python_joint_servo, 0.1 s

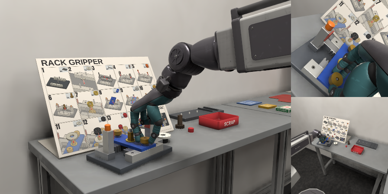R joints 2 80 22 11 -45 -17, 647 24 63, -1 1 -100, 98 19 -1, 20, tips 15 29 121, 23 64 123, 6 63 123, -9 31 78, -18 32 70. Torso joints 713. Camera 165 490 280, 71 -69 -16, -70 -72 -1
arm.servo_j([0.029, 1.393, 0.022, 0.192, -0.783, -0.305])
arm.gripper.move(0.020)
arm.move_thumb(0.015, 0.029, 0.121)
arm.move_index(0.023, 0.064, 0.123)
arm.move_middle(0.006, 0.063, 0.123)
arm.move_ring(-0.009, 0.031, 0.078)
arm.move_little(-0.018, 0.032, 0.070)
torso.move(0.713)

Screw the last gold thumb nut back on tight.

arm.servo_j([-0.070, 1.390, 0.017, -0.249, -0.787, 0.425])
arm.gripper.move(0.002)
arm.move_thumb(0.016, 0.042, 0.117)
arm.move_index(0.022, 0.058, 0.121)
arm.move_middle(0.006, 0.055, 0.120)
arm.move_ring(-0.009, 0.030, 0.074)
arm.move_little(-0.016, 0.031, 0.066)
